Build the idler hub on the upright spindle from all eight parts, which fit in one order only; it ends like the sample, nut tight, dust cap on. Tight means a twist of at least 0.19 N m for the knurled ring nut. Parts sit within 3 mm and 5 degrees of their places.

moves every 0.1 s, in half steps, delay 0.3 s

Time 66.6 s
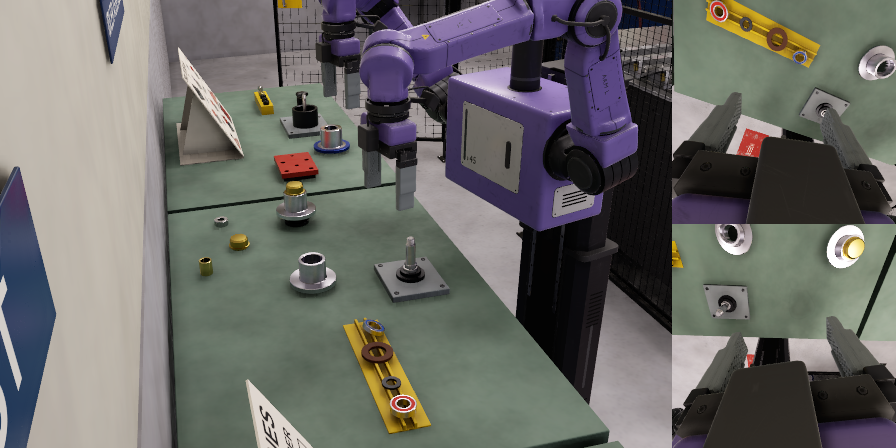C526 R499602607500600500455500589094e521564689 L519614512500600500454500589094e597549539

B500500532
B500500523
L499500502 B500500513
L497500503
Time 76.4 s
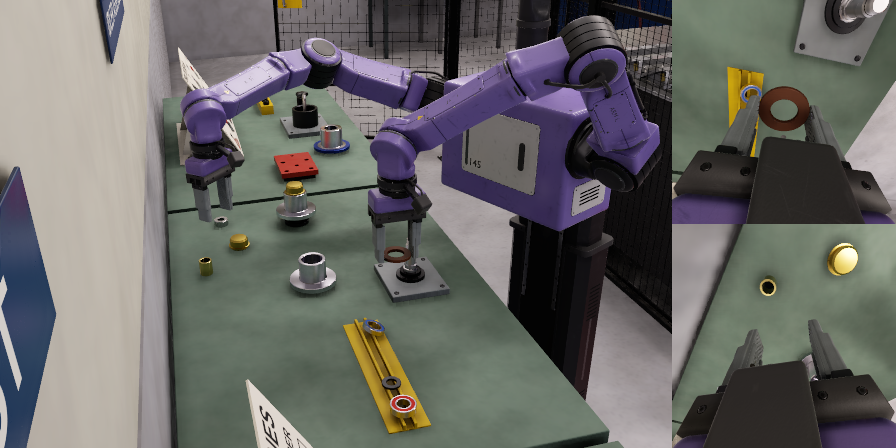C526 R432653585500600500554500584055e486591649 L523656540499600499597501524055e595561524

L525504580
L517502557
L512502538
L507502520
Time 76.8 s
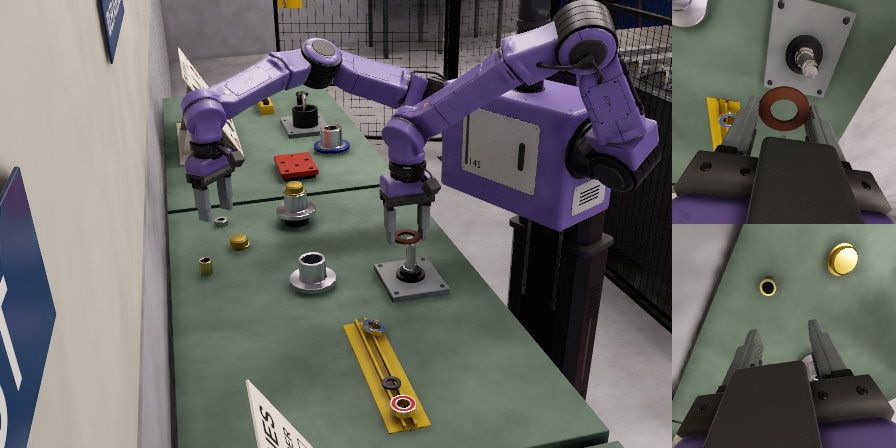C526 R432653585500600500554500584055e486591649 L529657559500600499597500524055e595557533

hold
hold
hold
L501502503
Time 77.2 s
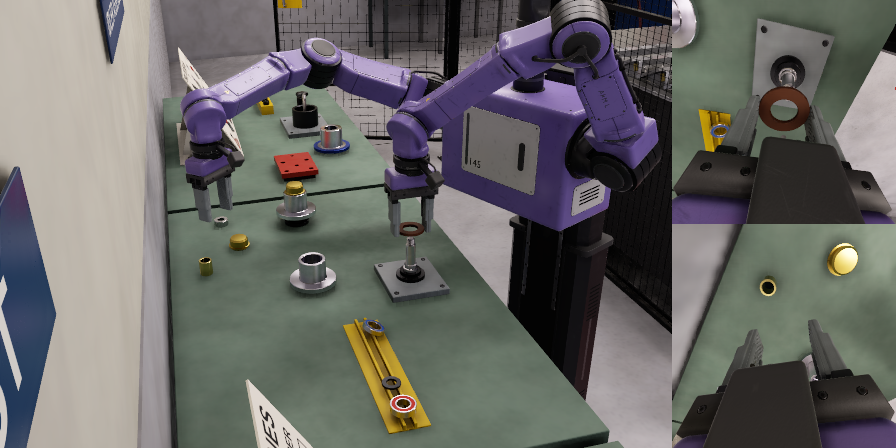C526 R432653585500600500554500584055e486591649 L532657567500600500597500524055e595556536

L501504503
L500510504
L502516505
L502524505
L504528506
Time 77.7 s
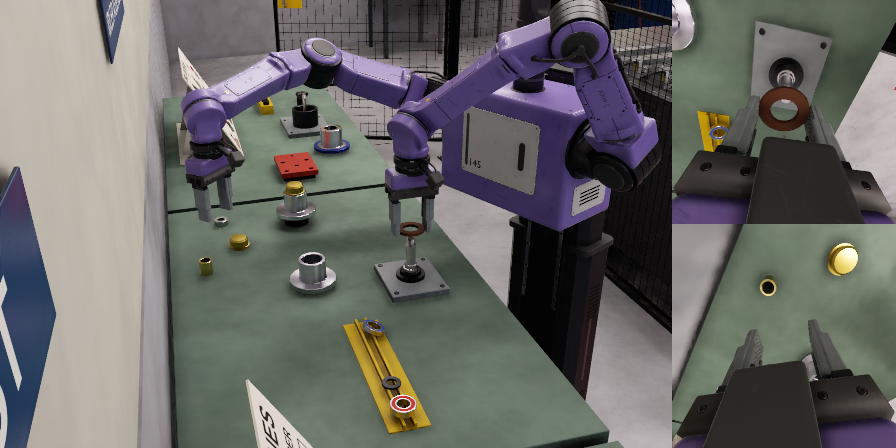C526 R432653585500600500554500584055e486591649 L532658567500600500597500524055e594556537

L502534505
L501538503
L500542500
L500542500
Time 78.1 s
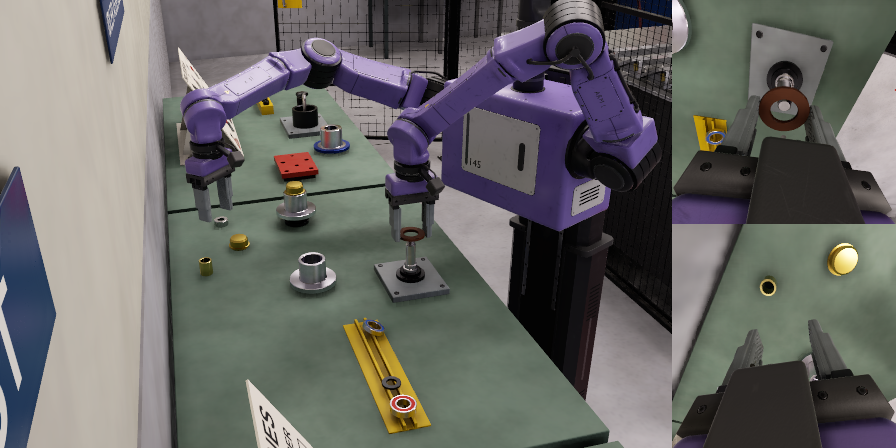C526 R432653585500600500554500584055e486591649 L532662568500600500597500524055e593557538

L500542500
L500542500
L500540500
L502538501
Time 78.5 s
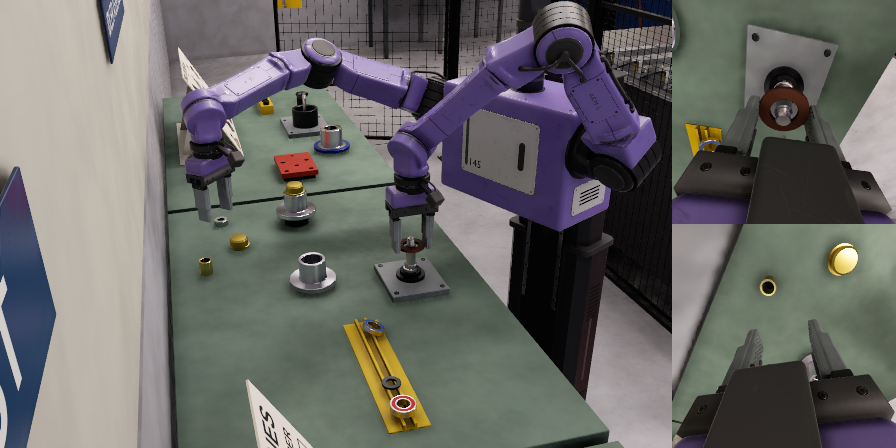C526 R432653585500600500554500584055e486591649 L532668568500600500597500523055e589559539

L500530500
L502524501
L500518500
L500512500
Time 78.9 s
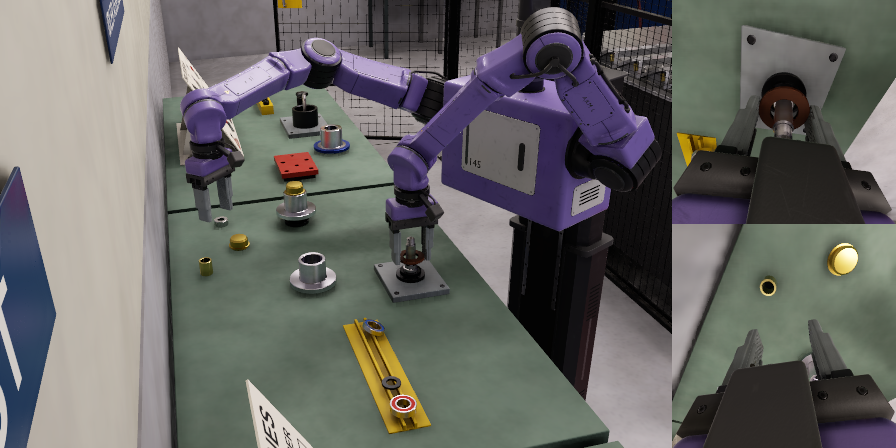C526 R432653585500600500554500584055e486591649 L532675568500600500597500524055e585561540

hold
hold
hold
L502500501
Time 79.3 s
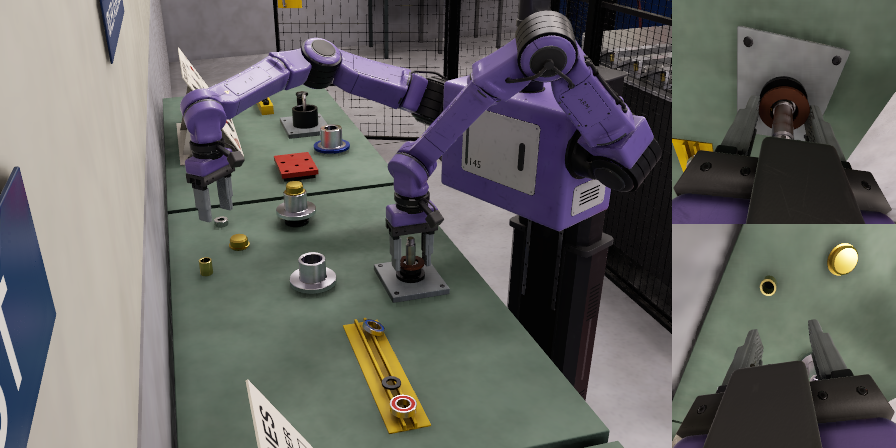C526 R432653585500600500554500584055e486591649 L532678568500600500597500523055e583562541

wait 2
L500502500
hold
L499504497
L499506497
L499506497
L500508500
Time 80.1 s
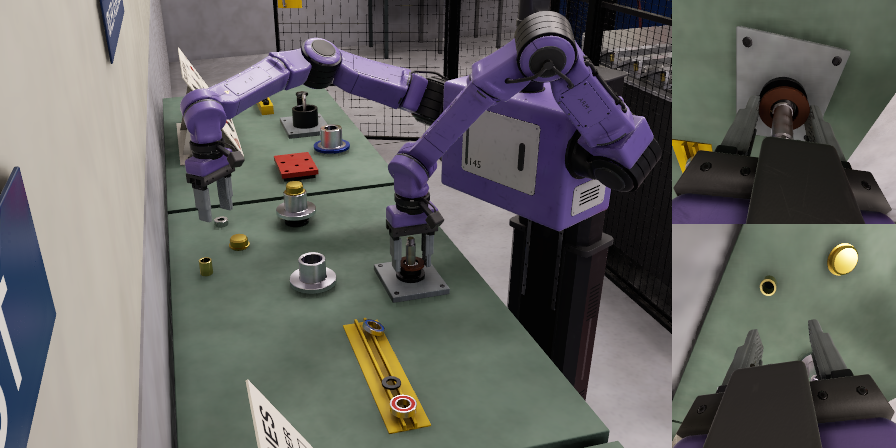C526 R432653585500600500554500584055e486591649 L532678569500600500597500523055e583563541

L500508500
L499508502
L500508500
L500506500
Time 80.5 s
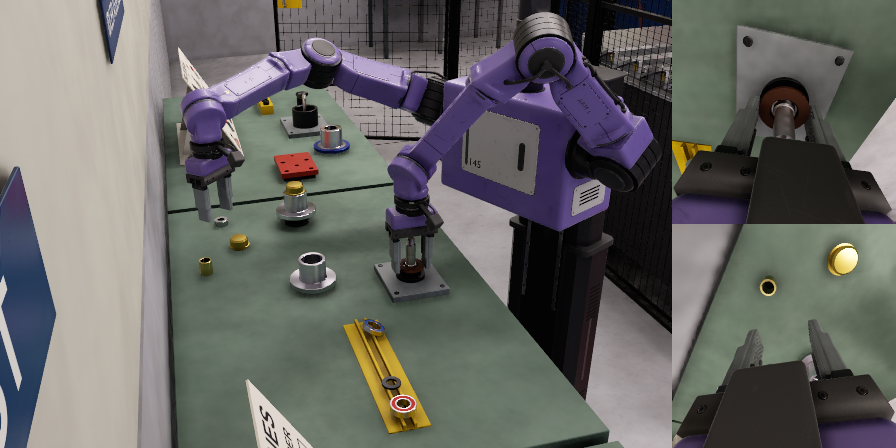C526 R432653585500600500554500584055e486591649 L532679568500600500597500524055e582563541

L500508500
L500508500
L500510500
L500512500
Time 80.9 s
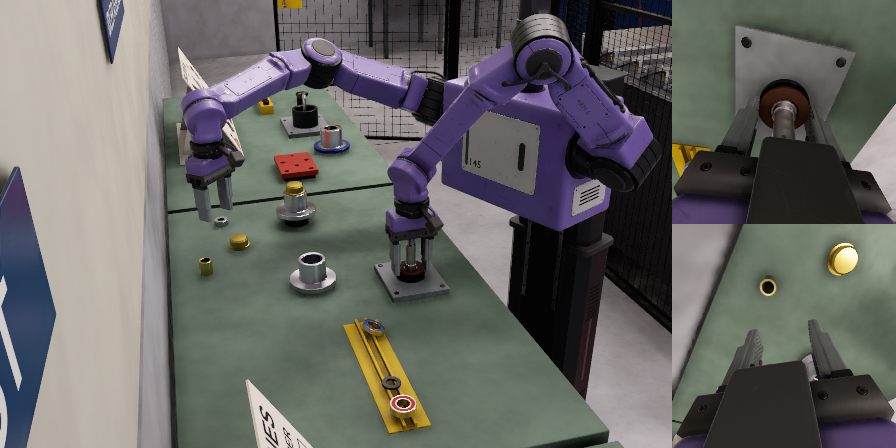C526 R432653585500600500554500584055e486591649 L532681568500600500597500524055e582564541

L500500500
hold
hold
hold
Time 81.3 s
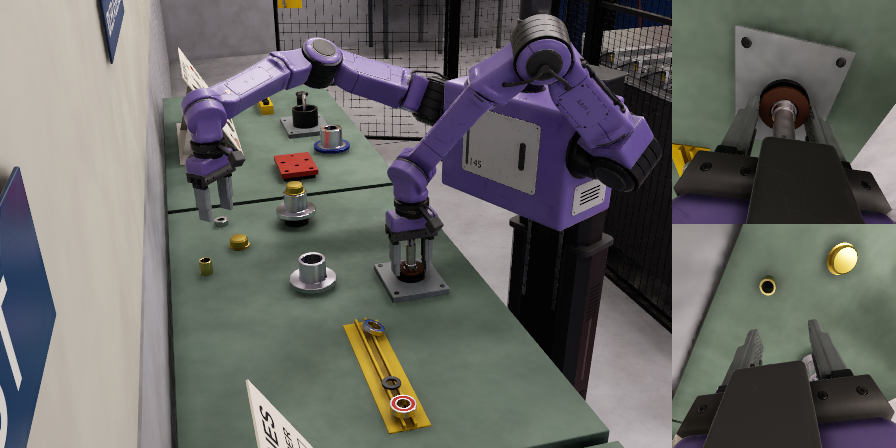C526 R432653585500600500554500584055e486591649 L532681568500600500597500523055e581564541

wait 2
L500502500
L500508500
L500514500
L500516500
L500518500
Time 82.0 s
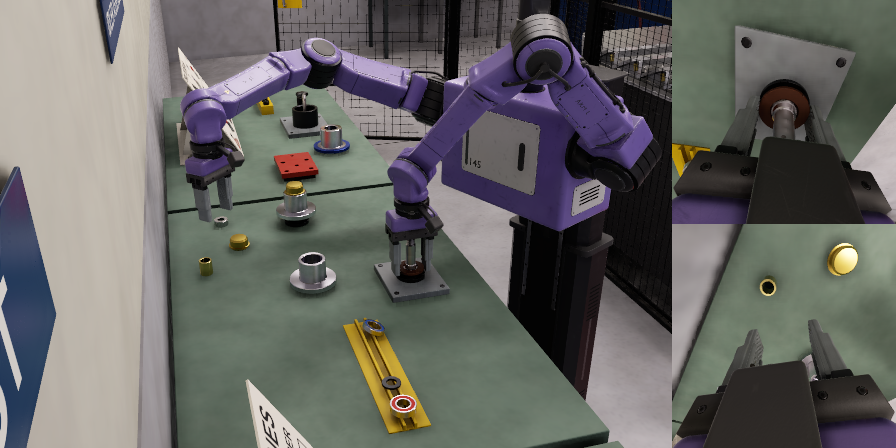C526 R432653585500600500554500584055e486591649 L532681568500600500597500523055e582564541

hold
hold
hold
hold
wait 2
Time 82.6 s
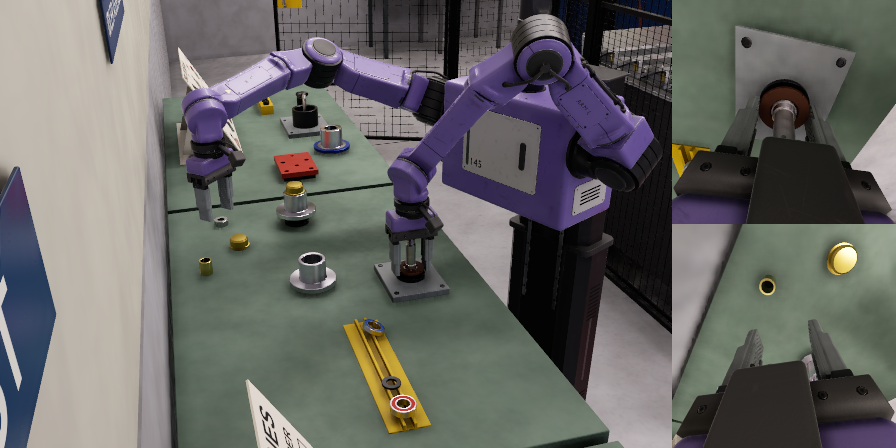C526 R432653585500600500554500584055e486591649 L532681568500600500597500524055e581564541

hold
hold
hold
L498500499
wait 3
L500500500
hold
hold
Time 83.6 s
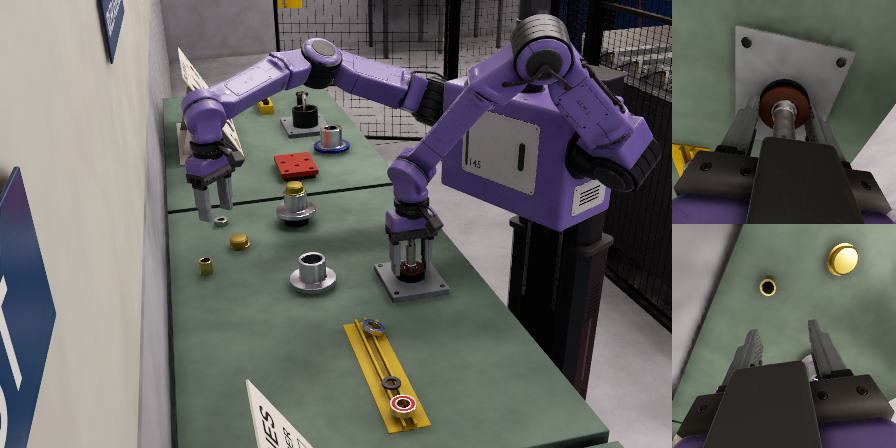C526 R432653585500600500554500584055e486591649 L532681568500600500597500523055e582564541

hold
L500500500500500500514
L500500500500500500509
hold
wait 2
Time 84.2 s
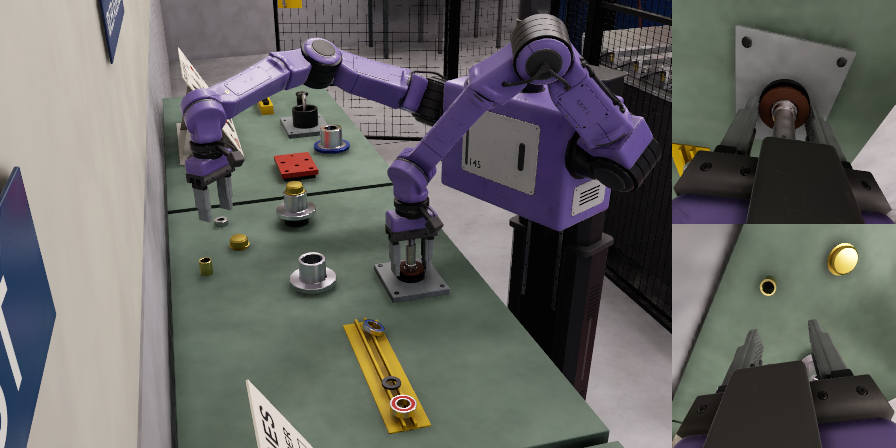C526 R432653585500600500554500584055e486591649 L532681568500600500597500524068e582564541

hold
L502502501
L502500501
L502482501
L500458500
L500428500
L500406500
L500396500502498501500
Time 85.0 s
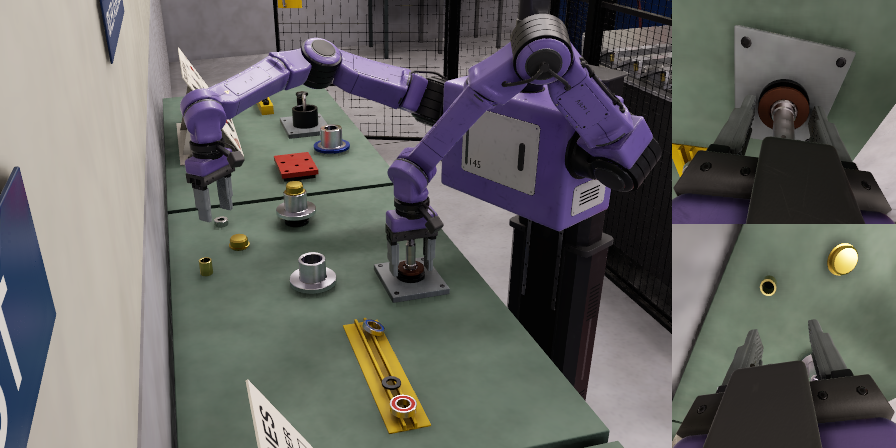C526 R432653585500600500554500584055e486591649 L532680568500600500597500524064e582563541

L498398495502492501500
L494424482504480502500
L491454470505468504500
L488478462507460505500
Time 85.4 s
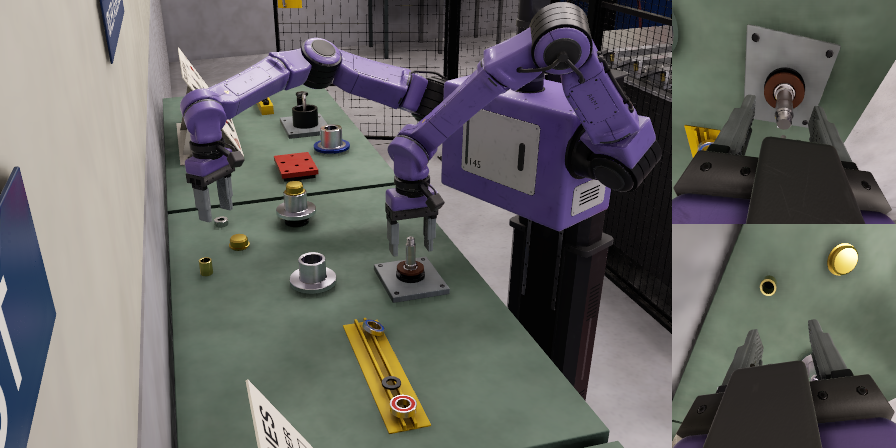C526 R432653585500600500554500584055e486591649 L532667568500600500597500524064e590558539

L485490459508456506500
L484494456508454506500
L484494456508454506500
L484494456508454506500
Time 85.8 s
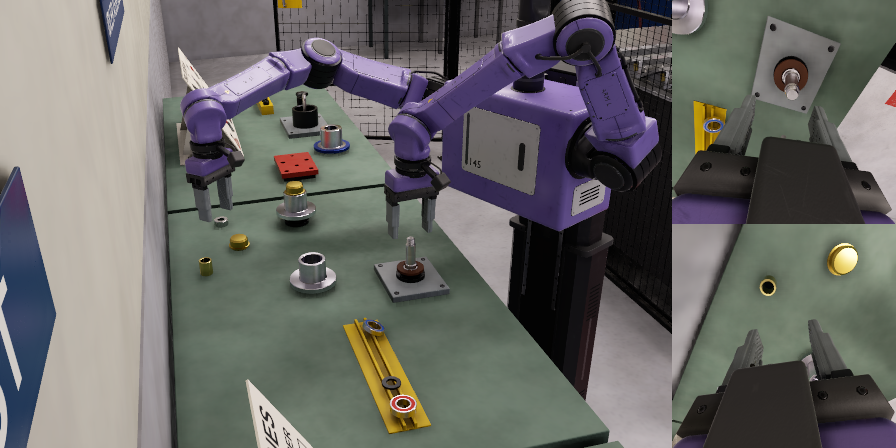C526 R432653585500600500554500584055e486591649 L531657565497600502593502538064e596555536

L484494456508454506500
L483494458508454506500
L483496458508454508500
L485498457508454508500
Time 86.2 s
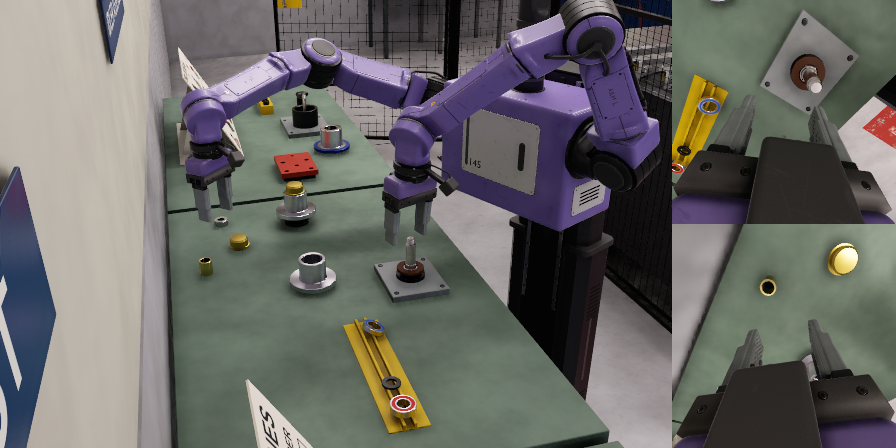C526 R432653585500600500554500584055e486591649 L528656557493600506580502560064e599554535

L486502455507454509500
L486510455506454511500
L487520453504454512500
L485526453504456512500
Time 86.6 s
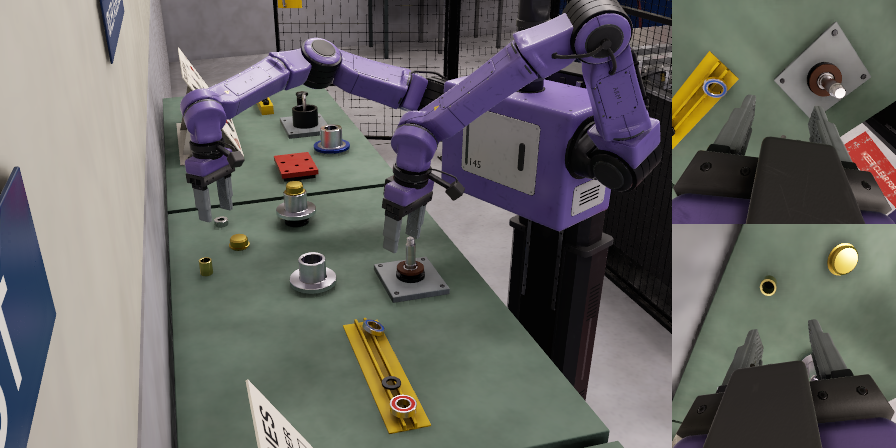C526 R432653585500600500554500584055e486591649 L525655551488599508561501579064e600554534

L486528451501456513500
L488528452503456514500
L488528452501454513500
L488528452503454514500
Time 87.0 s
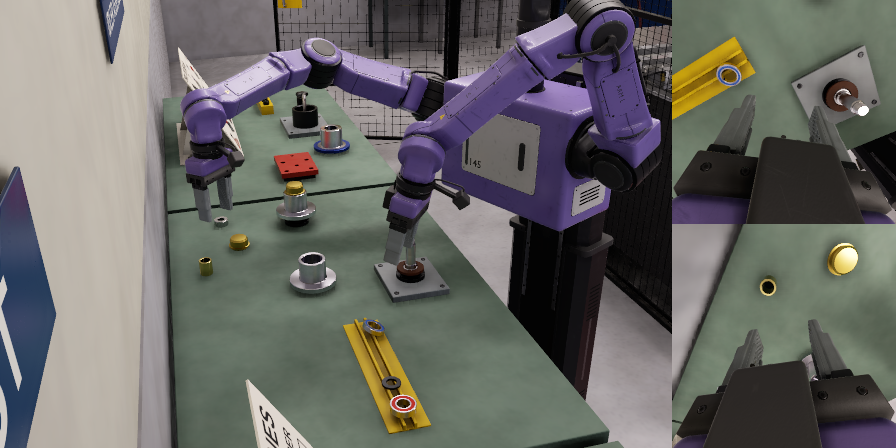C526 R432653585500600500554500584055e486591649 L523658543479598507539502592064e601553535

L488530452501454513500
L487530453501456513500
L487530453501456513500
L486530455501458513500
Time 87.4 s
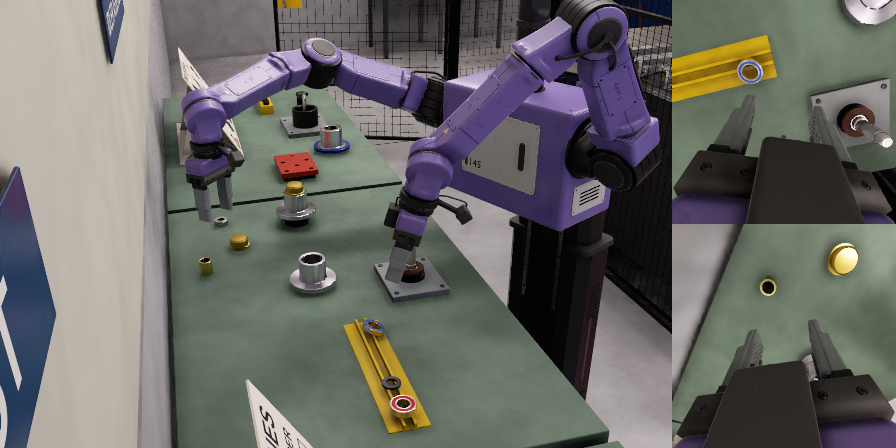C526 R432653585500600500554500584055e486591649 L521662535471596502515502599064e599554537

L486532460502462512500
L484538470501474509500
L482544480
L483540489499494502500
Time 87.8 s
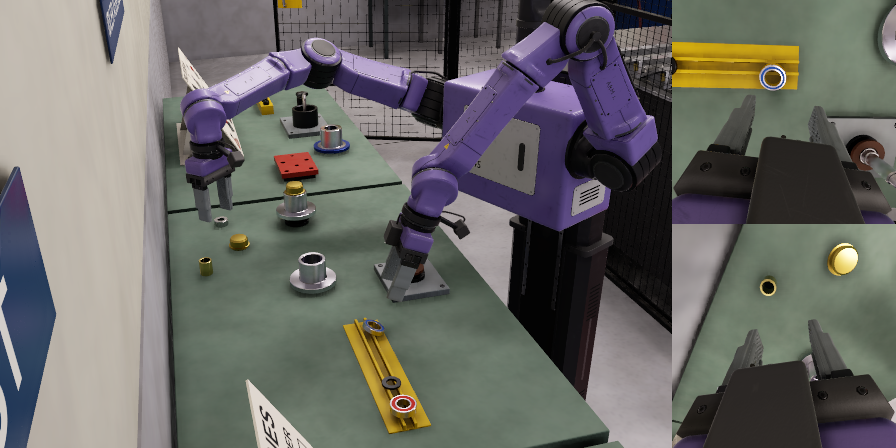C526 R432653585500600500554500584055e486591649 L519668527465593495489502599064e594555540

L487532495
hold
hold
hold
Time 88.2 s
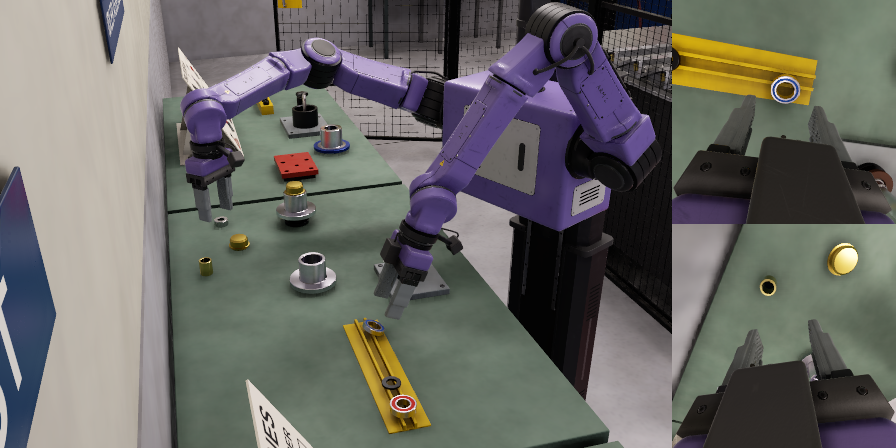C526 R432653585500600500554500584055e486591649 L516674523462592491478500598064e588559541

hold
L500504500
L498506499
L496510498
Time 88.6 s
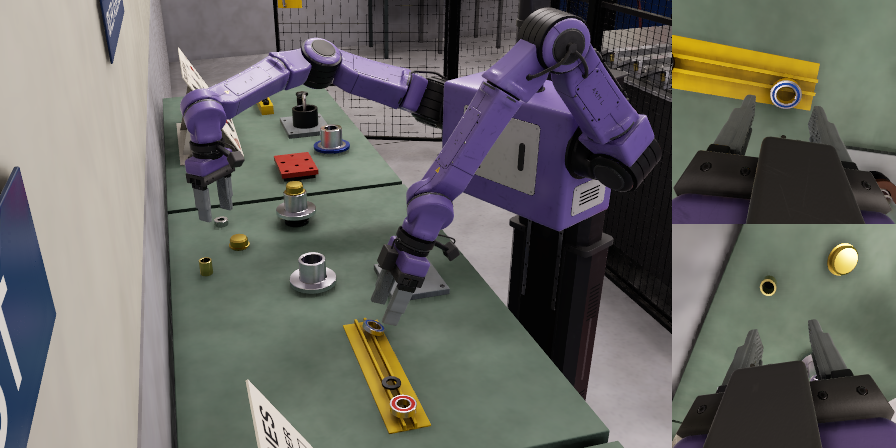C526 R432653585500600500554500584055e486591649 L515676523462592491477501597064e586560541

L492512499
L489518500
L486522498
L486526498502500501500
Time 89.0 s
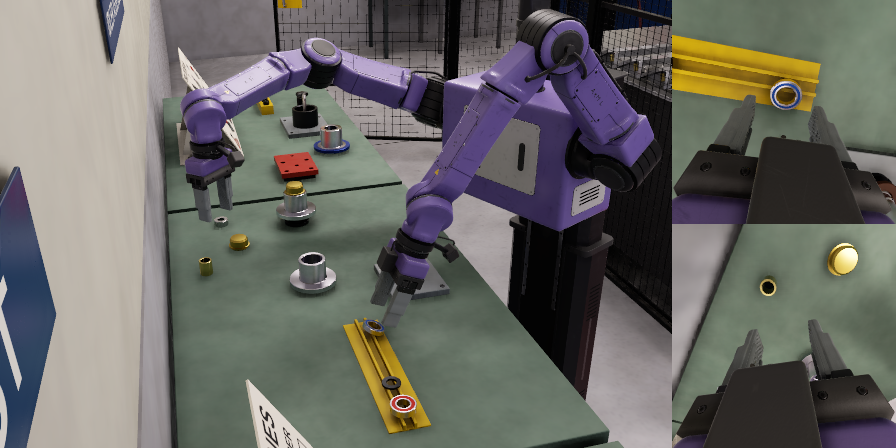C526 R432653585500600500554500584055e486591649 L515677523462592491478501597064e586560541

L484526498
L486524498
L490520498
L494516500499500502500
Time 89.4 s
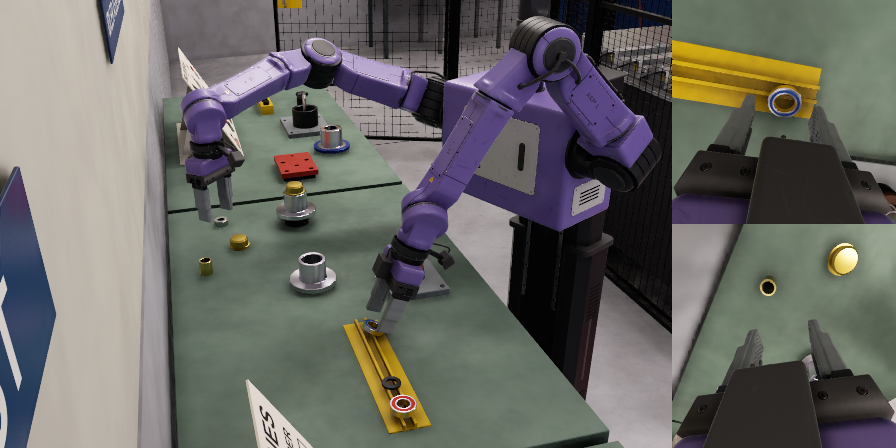C526 R432653585500600500554500584055e486591649 L512681523462592491478500597064e583563540

L494510500
hold
hold
hold
